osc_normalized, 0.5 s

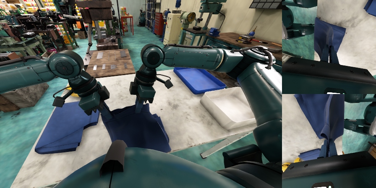R 342 -52 202, -16 26 -95, -99 -4 16, 6. L 338 62 202, -15 -26 -95, 99 3 -16, 5. Base. Head -12 44. Camera 110 -17 512, 70 -15 -69, -21 -98 0

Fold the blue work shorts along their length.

[0.254, -0.022, -0.230, -0.009, 0.171, -0.038, 1.00, 0.275, -0.022, -0.227, -0.011, 0.170, -0.033, 1.00, 0.000, 0.000, 0.000, 0.000, 0.000]
